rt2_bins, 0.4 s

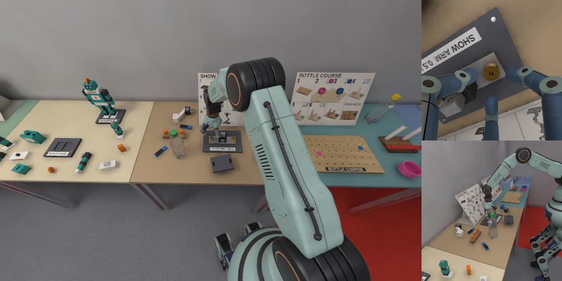R 558 15 69, -2 2 -100, 98 21 -2, 40, tips 0 -28 146, 24 14 147, -24 14 147. Base. Camera 42 188 780, 55 -18 -82, -30 -95 0

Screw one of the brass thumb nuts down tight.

0 128 128 132 128 128 128 183 128 128 128 128 128 128 128 128 128 128 128 128
